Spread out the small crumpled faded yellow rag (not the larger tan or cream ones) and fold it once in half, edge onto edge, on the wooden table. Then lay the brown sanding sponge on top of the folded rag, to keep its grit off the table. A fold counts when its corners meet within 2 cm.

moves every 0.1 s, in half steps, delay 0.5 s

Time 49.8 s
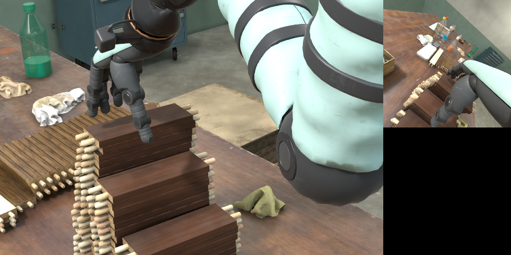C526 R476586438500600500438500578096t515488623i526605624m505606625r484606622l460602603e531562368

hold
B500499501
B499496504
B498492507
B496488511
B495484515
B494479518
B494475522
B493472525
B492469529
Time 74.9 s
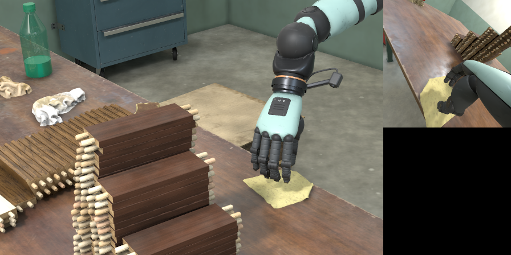C526 R541646509502600502457502410047t514516624i523577625m505578625r486578622l465578609e610573580

hold
R499500497
hold
R498506499500508500500
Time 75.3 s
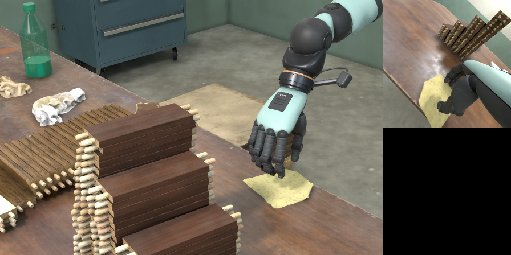C526 R540644509504600504435505424047t514516624i523577625m505578625r486578622l465578609e614573583

R494514500500522500500
R491520501500532500500
R493522502500534500500
R493522502500532500500
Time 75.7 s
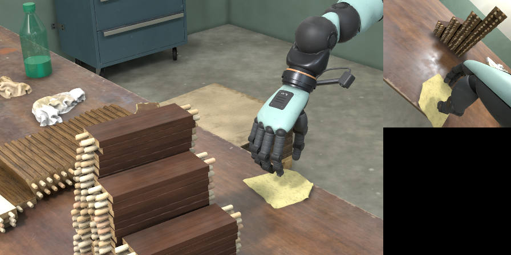C526 R540643509504600504431506428047t514516624i523577625m505578625r486578622l465578609e614573583

R495524502500526500500
R496526501502518501500
R497528501
R498520499500502500500
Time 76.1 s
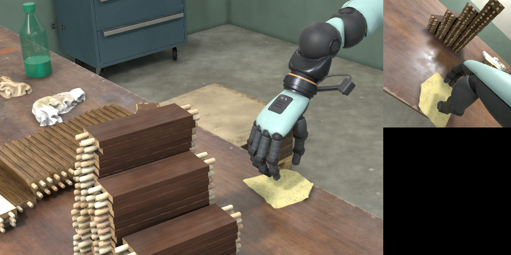C526 R539646509505600504421506438047t514516624i523577625m505578625r486578622l465578609e613573583

R500510500
R509504505500496500500
R522502516501488498500i500501501
R533502527501484498500
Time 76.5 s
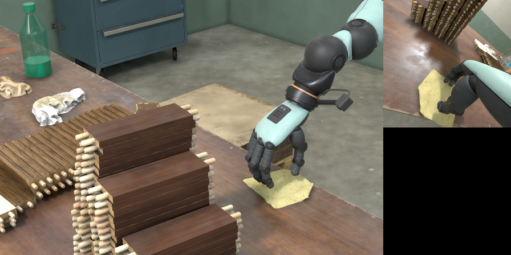C526 R538651510505600503411506455047t514516624i523577625m505578625r486578622l465578609e611573580

R535504532500484500500
R538504531500482500500
R540504531501482498500i500498500
R538504531501482498500
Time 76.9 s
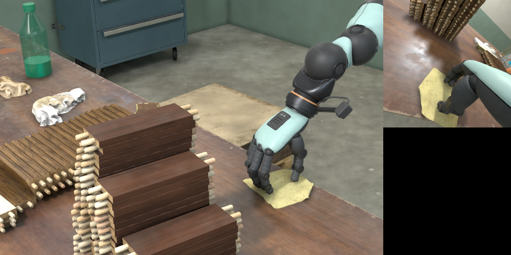C526 R538654510505600503411506455046t514516624i523577625m505577625r486578622l465578609e611573580

R534504529503484499500i500497499
R526504522503488499500
R514504509501494498500i500498500
hold
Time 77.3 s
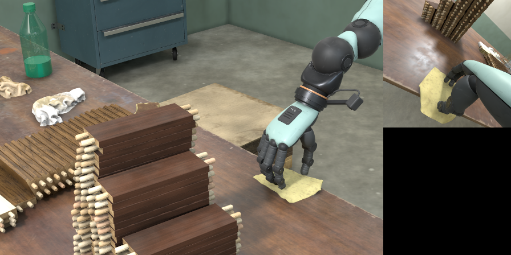C526 R545654515504600503417505445047t514516624i523579626m505578625r486578622l465578609e617573587

hold
hold
Ri500501500
Rm500500501
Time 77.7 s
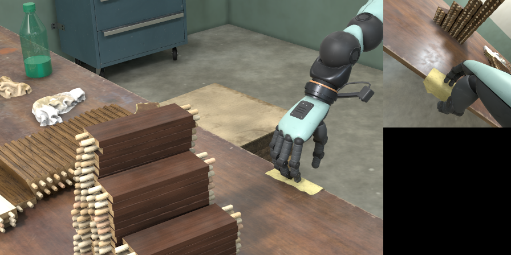C526 R551654521504600504423506436046t514516624i523577625m505578625r486578622l465578609e623571593

hold
R497504497i500502501
R487504489
R477504481501502498500
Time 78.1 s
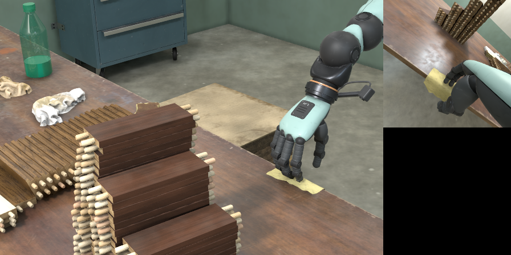C526 R552654521504600504424506435045t514516624i523576625m505577625r486578622l465578609e623571593

R472504477i500504500
R472504477503502499500m500502500
R472504477i500505500m500503500
R474504478500502500500
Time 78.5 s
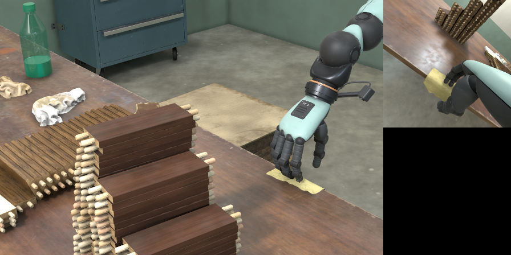C526 R551654520504600504424506435045t514516624i523575625m505576625r486578622l465578609e623571592

R475504480
R481504487501502498500m500502501
hold
R500504500
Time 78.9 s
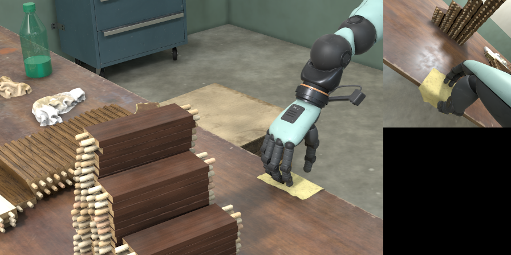C526 R545654516505600504423506437044t514516624i523576625m505576625r486578622l465578609e618572587

hold
hold
hold
R505504504
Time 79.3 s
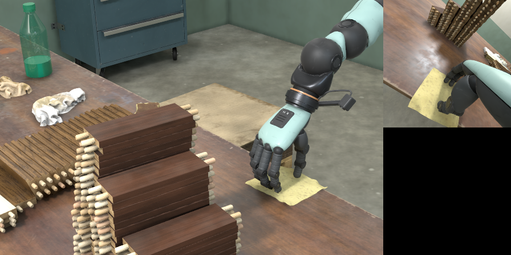C526 R540654511505600503422506438046t514516624i523577625m505578625r486578622l465578609e613573583

R509502505i500501500
R509494505498498506500
R510486508492498512500i500499500m500499500
R522488516485500518500i500498500
R535496525480500525500
R544508533477500528500m500499500
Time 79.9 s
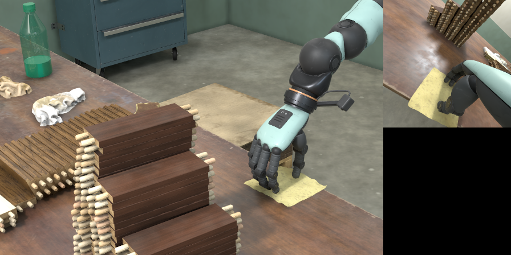C526 R540654511505600503422506438047t514516624i523579625m505578625r486578622l465578609e613573583

R540514531477500528500
R530518523477500528500
R520520516477500528500
R512518508477500528500
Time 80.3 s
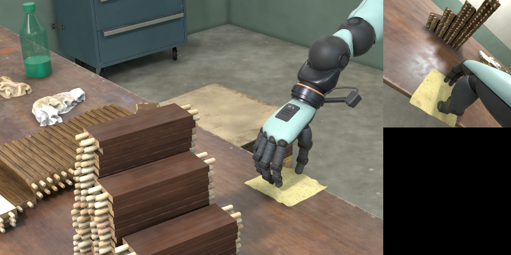C526 R542651513496600497422495438047t514516624i523579625m505579626r486578622l465578609e619572588

R507516505477500528500
R498514499479502529500
R492510493480500525500
R493502491488498515500
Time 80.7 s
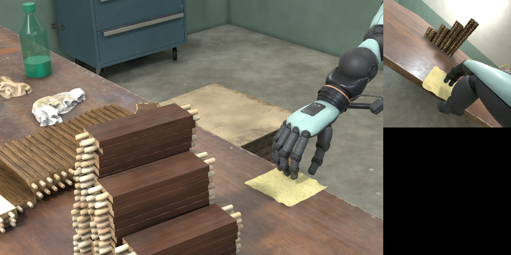C526 R550654519475595480426469441046t514516624i523578625m505578626r486578622l465578609e626570600

R497500497496500505500
hold
hold
R495498496499500502500t501501501i500498500m500498500r500498499l500499500
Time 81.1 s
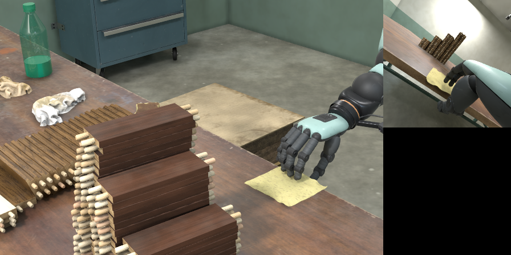C526 R551657520456583466435444449046t514516624i523578625m505578626r486578622l465578609e620571599

R493496491t501504501i500495500m500494500r501494499l501495500
R494494492501498498500
R501492496504498495500t500505500i500495500m500494500r500495500l501495500
R504492501507500492500t500505500i500495500m500494500r500496500l501495500
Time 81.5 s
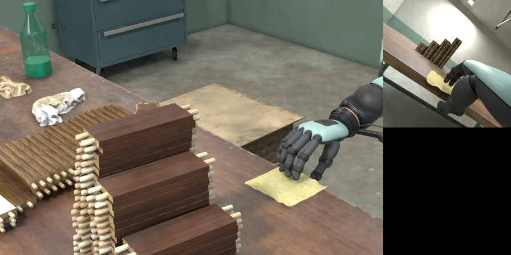C526 R549657519451578461439437452046t514516624i523578625m505578626r486578622l465578609e617572595

R503492499508500490500t500505500i500495500m500494500r500496500l501495500
R501492503508500488500t500505500i499495500m500494500r500496500l501495500
R501492503511500487500t500506500i499495500m500494500r500496500l501495500
R502492501511500487500t500506500i499495500m500494500r500496500l501495500
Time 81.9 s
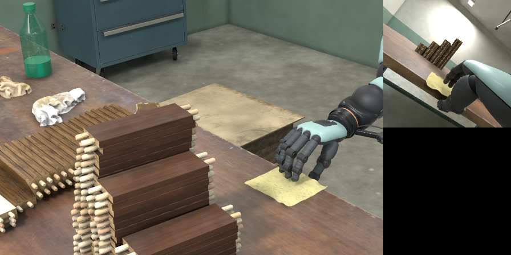C526 R548656517451578460440437451039t515519625i523573625m505573626r487573621l466574609e618572594

R502494501508500488500t500506500i499494500m500494500r500496500l501495500
R501496503508500488500t500505500i499494500m500494500r500496500l501495500
R501496503511500487500t500506500i499494500m500494500r500496500l501495500
R502494501512498485500t500506500i499494500m500494500r500496500l501495500
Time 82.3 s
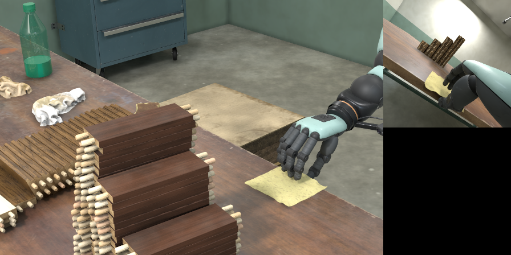C526 R549655517457583465435445448027t515525625i522567625m505565626r487568621l468568609e622571599

R501494498515500482500t500506499i499494499m500494499r500496500l501495500
R497496497519500477500t500506499i499494499m500494499r500496500l501494500
R494496494520500475500t500505500i499494500m500494500r500496500l501494500
R494496498512500485500m500496500r500496500l501494500
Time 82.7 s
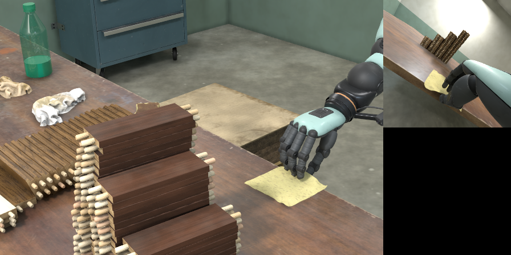C526 R550654518465589472430455444012t515532625i522560626m505558626r488563621l469562609e625570601

R498498499504500495500t500506500i500494499r500496500l501495500
Rt500508499r500496500
Ri500497499r500495500
R500500500t501511496i499494498m500496498r501494500
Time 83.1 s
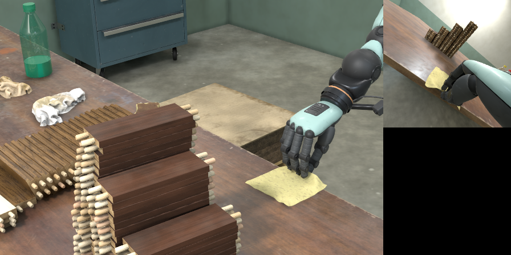C526 R551653518479596483426472439000t515539624i521553625m505550625r488558621l470555610e626570600

Rt501515495i499491497
Rt501517494i499490496m500495497
hold
hold
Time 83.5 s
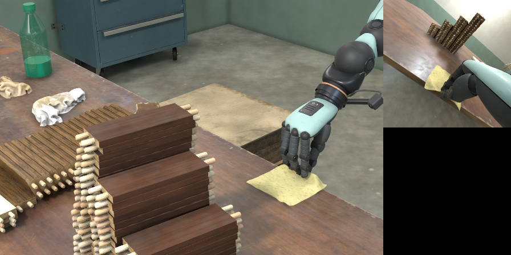C526 R550653518485598488424481438000t515539626i521551626m505548626r489553621l472549610e626570598

hold
R493492495510500489500
R487482489520502475500
R479476482521502471500
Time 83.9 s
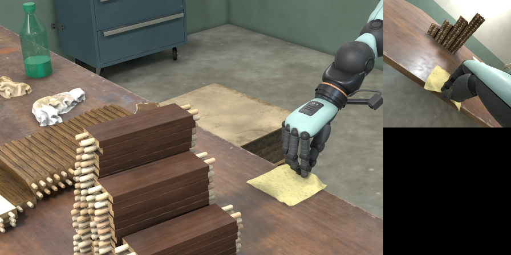C526 R550653518485598488424481438000t515540626i521551626m505548626r489547621l472548610e626570598

R481480487523502472500
R480482484523500472500
R475482480523500472500
R471484479523500472500
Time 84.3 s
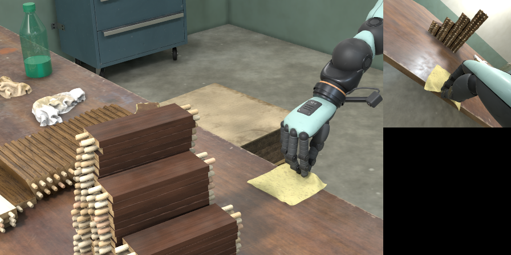C526 R550652518491599493423489437000t514540626i521551626m505548626r489547621l472548610e625571597

R472488477523500470500
R472494477523500470500
R470498477523500472500
R470506477523500472500
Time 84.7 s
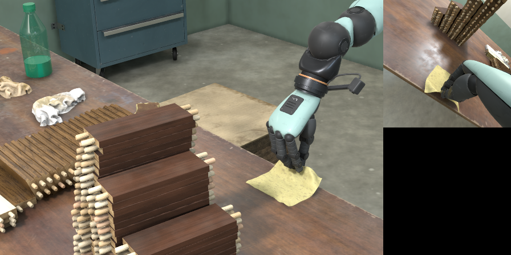C526 R546647515512599510423516438000t514540625i521551626m505548626r489547621l472548610e617573587

R470512477520500473500
R473518480519500477500
R478524484515500482500
R484528486512500485500
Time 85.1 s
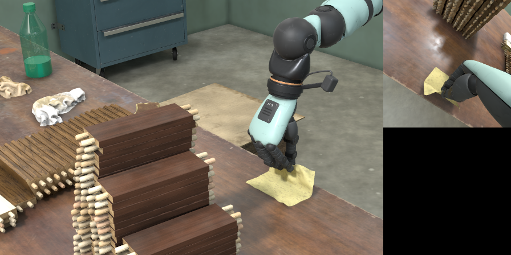C526 R541645510533591526429543444000t514541625i521551626m505549626r489547621l472548610e602572572

R488528492508500488500
R493518495
hold
hold
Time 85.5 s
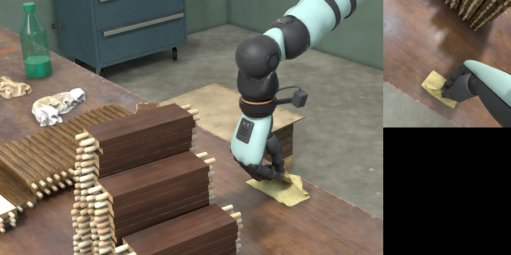C526 R535648506549577540439563452000t514541625i521551626m505549626r489547621l472548610e584565556

hold
hold
R505496504493500508500t502515495
R510494508487500519500t502509496i500495498m500500498r500504501l499504500
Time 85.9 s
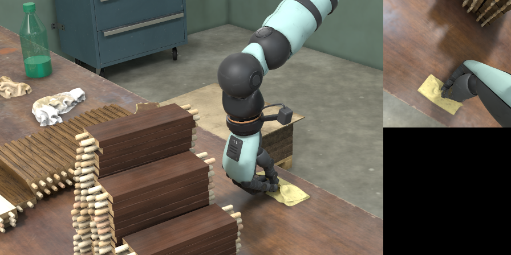C526 R533652504555572543444570455000t514541625i521551626m505549626r489547621l472548610e572557546

R517496512483500524500t501498499i501507501m500509500r499507500l498509500
R513494507478500526500t501490499i501509499m500514500r498518502l497512500
R510496508477500528500t501489500i501513501m500512500r499514501l498512500
R508502507477500530500i501508499m500507499r499508499
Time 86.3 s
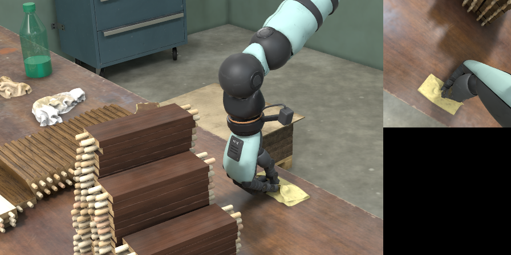C526 R533652504554573543443569455000t514541625i521551626m505549626r489547621l472548610e572557546

R505502504477500530500l499504500
R503504503477500530500m500501500r500500499
R503506503477500530500l500501500
R503506503477500530500
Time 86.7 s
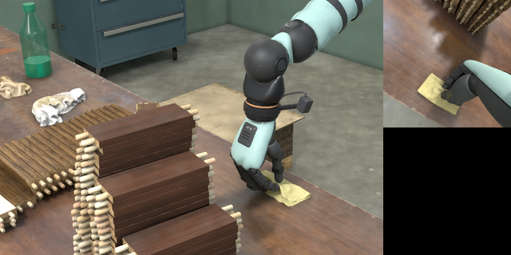C526 R535651506539587531432549446007t515536624i521558625m505559626r488560623l470558610e587567559

R504506501477500530500
R504506501477500530500
R503506503480500525500
R501502503489500513500
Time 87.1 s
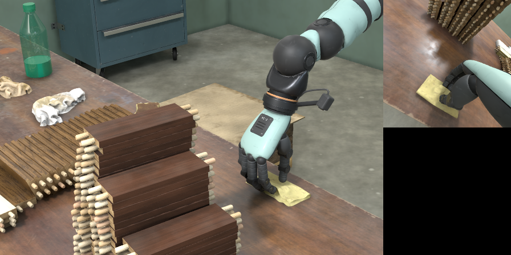C526 R535652506518597514424523439019t515530625i522564625m505564625r488564621l468564610e601572571

hold
hold
hold
R492502493t500497499i500503500m500503500r500503500l499503500
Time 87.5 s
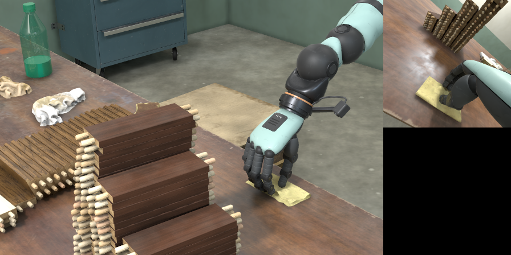C526 R535653506496600497422495438019t515530625i522564625m505564625r488564621l468564610e610573580

R484500486t499492499i501506500m500506500r499507500l499507500
R481500482t500488499i501509500m500509500r499510500l498509500
R482500485t500487500i501510500m500511500r499510500l498510500
R482498485t500488500i501511500m500511500r499510500l498510500
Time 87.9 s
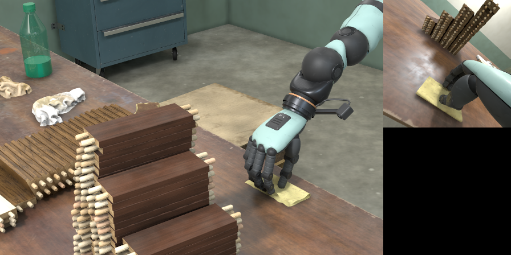C526 R535653506492599494422490438019t515530625i522564625m505564625r488564621l468564610e612573582

R484498486t500487500i501511500m500511500r499510500l498508500
R485496488t500486500i501511500m500511500r499511500l498508500
R485492488t501488500m500507500l499505500
R488482492t500497500
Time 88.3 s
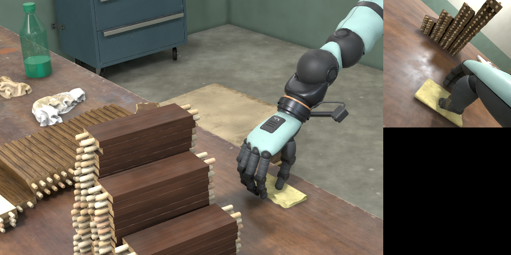C526 R532653503492600494422490438036t515521624i523571625m505571625r487572621l467572610e610573579

R492470493t500503500l499502500
R495456496504500495500t500505500
R497448497508500490500
R496448499508500490500
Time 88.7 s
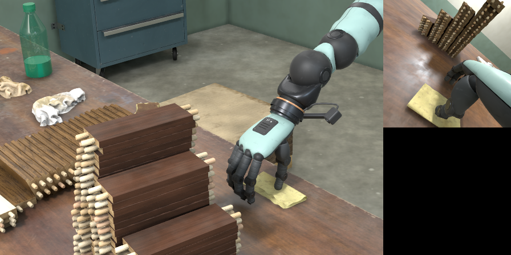C526 R528653500492600494422490438067t515504624i524585625m505585625r486585622l464584610e606573576

R498458499508500490500
R500476500
hold
hold
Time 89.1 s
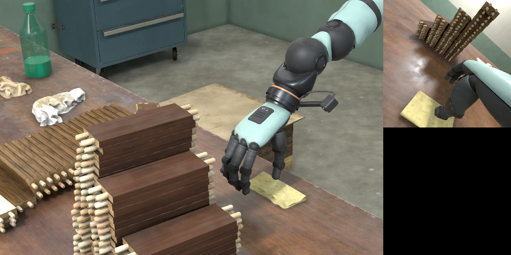C526 R527645499495600496422493438067t515505624i524587625m505587625r486588621l463587610e606573576

R500500500
R499498504
R494496521500504500500
R488492545501508498500
